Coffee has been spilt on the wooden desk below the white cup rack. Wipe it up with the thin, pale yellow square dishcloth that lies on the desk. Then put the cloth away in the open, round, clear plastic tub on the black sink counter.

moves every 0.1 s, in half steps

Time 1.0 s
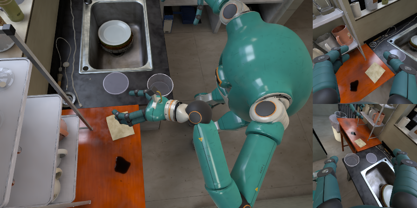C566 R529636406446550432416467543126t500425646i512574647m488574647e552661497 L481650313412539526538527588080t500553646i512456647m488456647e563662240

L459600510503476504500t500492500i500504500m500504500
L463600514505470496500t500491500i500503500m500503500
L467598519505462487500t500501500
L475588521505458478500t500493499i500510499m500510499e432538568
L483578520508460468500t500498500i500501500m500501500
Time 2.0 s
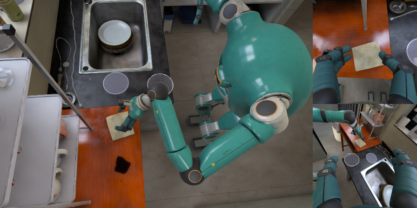C566 R529636406446550432416467543126t500425646i512574647m488574647e552660497 L473702320441580488492509599066t500543646i512460647m488460647e540685267

L502582501508490472500
L502562501505494482500
L502544501501496489500
L502524501501498494500
L502510501
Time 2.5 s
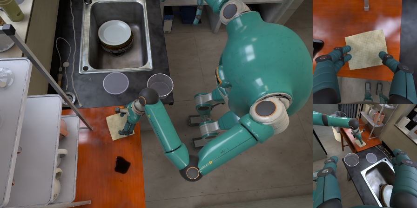C566 R529636406446550432416467543126t500425646i512574647m488574647e552660497 L473715320453588488489507599066t500543646i512460647m488460647e541691270

hold
hold
L497502501
L490512502499502502500
L486522504
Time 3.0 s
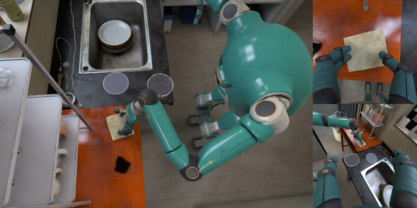C566 R529636406446550432416467543126t500425646i512574647m488574647e552661497 L472717320452587488490507599066t500543646i512460647m488460647e541692270

L486526504
L489526503
L492522502
L497522501
L498518499t500501500
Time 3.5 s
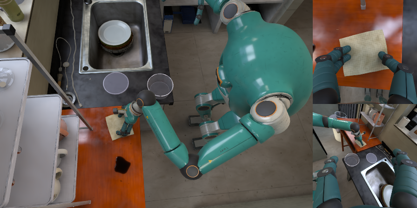C566 R530636406446550432416467543126t500425646i512574647m488574647e552661497 L470720321451587489490507599065t500541645i512460647m488458646e542694272

L498514499m500501500
L498510499
Lm500502500
Lt500502500
hold
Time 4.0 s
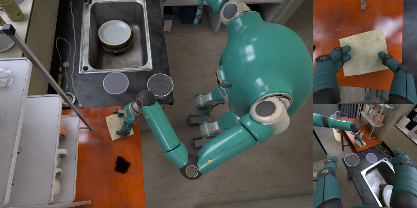C566 R529636406446550432416467543126t500425646i512574647m488574647e552661497 L470720321452587489490507599065t500541645i512460647m488458646e541694272

L498508499
hold
L499508497t500502501m500502501
L500508487
L502508471499498497500
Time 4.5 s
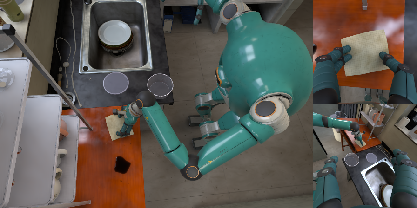C566 R529636406446550432416467543126t500425646i512574647m488574647e552661497 L470720319452587489490507599067t500544646i512460647m488461647e542693271

L503508452
L504508437
L506508424t500498500m500498500
L507508418t500497500m500497500
L507508418m500496500
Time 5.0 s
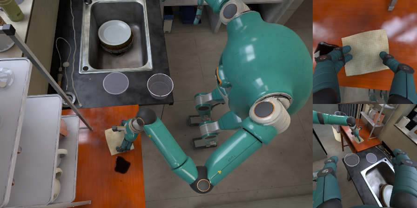C566 R529636406446550432416467543126t500425646i512574647m488574647e552661497 L471720301452587489489507599067t500544646i512460647m488461646e549693260

L507508418t500497500
L507508418t500497500m500496501
L508508416t500497500
L506508415t500497500
L508508421t500497500m500497500
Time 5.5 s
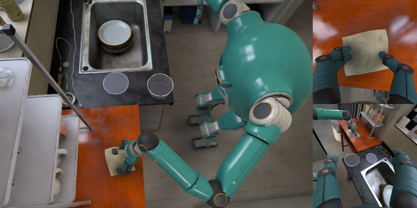C566 R529636406446550432416467543126t500425646i512574647m488574647e552661497 L473720280452587488489507599065t500542646i512460647m488460647e560690249

L514508435
L523508453m500496500
L532506478
L535506498m500496500
L526508523
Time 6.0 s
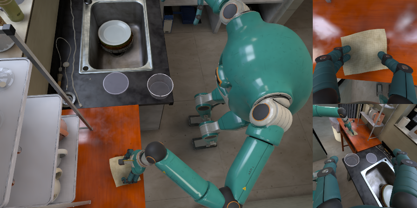C566 R529636406446550432416467543126t500425646i512574647m488574647e552661497 L480720273452587488489508599064t500539645i512460647m488456647e569688242

L513508539t500501500m500499500
L497506544m500501500
L483506541t500504500m500503500
L472508524t500505500m500504500
L468508501t500506500m500505500
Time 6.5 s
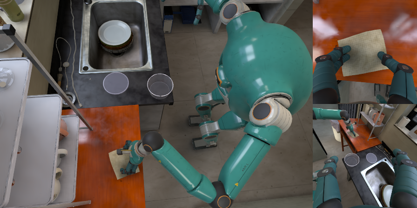C566 R529636406446550432416467543126t500425646i512574647m488574647e552660497 L476720281452587488489508599065t500540645i512460647m488456646e563691247

L475506478t500505501
L488508462t500504501m500503501
L504508454
L518508457
L529508475t500498500
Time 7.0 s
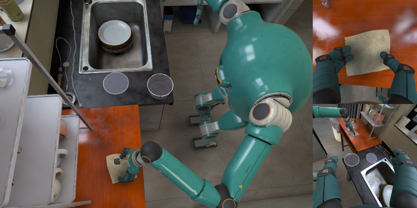C566 R529636406446550432416467543126t500425646i512574647m488574647e552661497 L476720272452587488489507599067t500546646i512460647m488463647e566689244

L536508496t500497500m500496500
L528508519t500497500m500495500
L515508540t500497500
L501508557m500498500
L493508569
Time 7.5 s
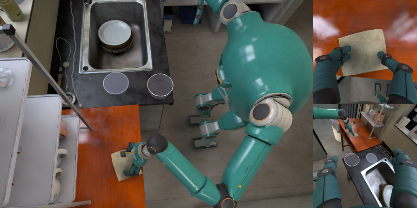C566 R529636406446550432416467543126t500425646i512574647m488574647e552661497 L480720281452587488489508599064t500539645i512460647m488456647e566691245

L488508573t500503501m500502500
L487506572t500504501m500503500
L487508572t500505501m500504500
L488508573t500506501m500505500
L488508573
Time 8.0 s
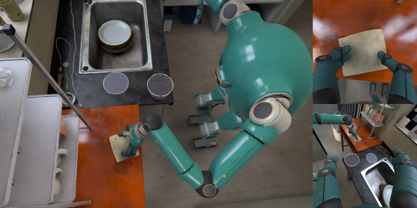C566 R529636406446550432416467543126t500425646i512574647m488574647e552660497 L476720300452587488489507599064t500539646i512460647m488457647e555695257

L488508573t500506500m500504500
L490508567t500507500m500504500
L490508558
L493508544
L497506528t500505500
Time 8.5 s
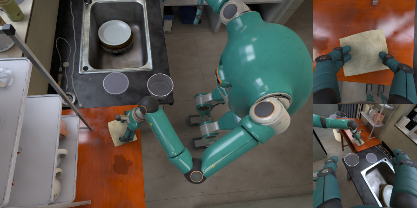C566 R529636406446550432416467543126t500425646i512574647m488574647e552660497 L474720315453587488489507599066t500543645i512460647m488459647e546697268

L499506515
hold
Lt500503500
hold
Lt500497501i500505500m500506500
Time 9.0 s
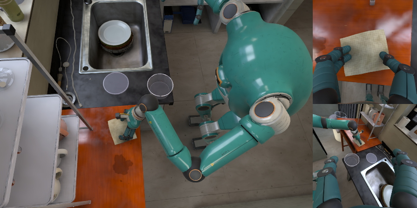C566 R529636406446550432416467543126t500425646i512574647m488574647e552661497 L473720316453587488489508599067t500544645i512460647m488459647e545697270

Lt500496500m500505500
L501508503498500499500t500495500i500505500m500505500
L500508500t500495500i500505500m500505500
Lt500495500i500505500
L501508498496500498500t500495500i500505500m500505500
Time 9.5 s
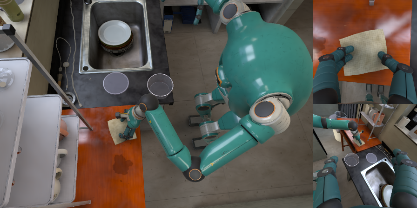C566 R529636406446550432416467543126t500425646i512574647m488574647e552661497 L473720316453587488489508599058t500540645i512467647m488462647e545697270

Lt500495500i500506500m500505500
Lt500495500i500506500m500505500
L501508498496500498500t500495500i500506500m500505500
Lt500495500i500506500m500505500
L501508498496500498500t500495500i500506500m500506500
